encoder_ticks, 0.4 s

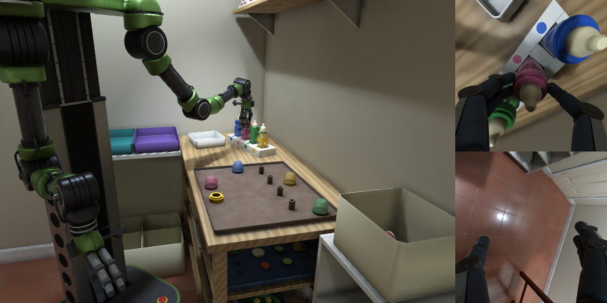R joints 14 -11 117 0 -103 0, 471 -320 829, 66 -17 -73, 71 -18 68, 126, tips 0 -75 146, 12 74 147, -12 74 147. L joints 82 36 73 -9 -70 -167, 156 873 929, 0 0 -100, -9 100 0, 46, tips 0 32 145, 12 -31 146, -12 -32 146. Torso joints 618. Base. Camera 994 -642 1350, -51 80 -32, 84 54 0
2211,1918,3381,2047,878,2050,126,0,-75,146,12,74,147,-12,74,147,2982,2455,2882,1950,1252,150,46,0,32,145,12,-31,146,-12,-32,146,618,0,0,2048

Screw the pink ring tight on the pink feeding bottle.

2211,1918,3381,2047,878,2050,126,0,-75,146,12,74,147,-12,74,147,2962,2468,2860,1822,1211,350,56,0,37,145,12,-38,147,-12,-36,147,618,0,0,2048
